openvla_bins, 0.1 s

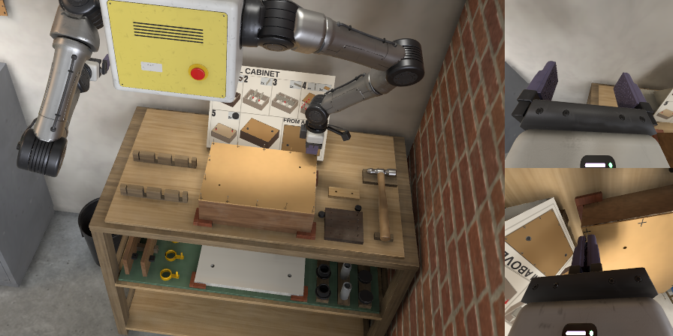R 199 -62 1814, -5 69 72, -11 72 -69, 2. L -505 -343 1698, 5 -56 83, 99 16 4, 94. Base. Camera 1416, 5 -69 -73

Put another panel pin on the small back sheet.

128 129 129 128 128 128 0 128 128 128 128 128 128 255 128 128 128
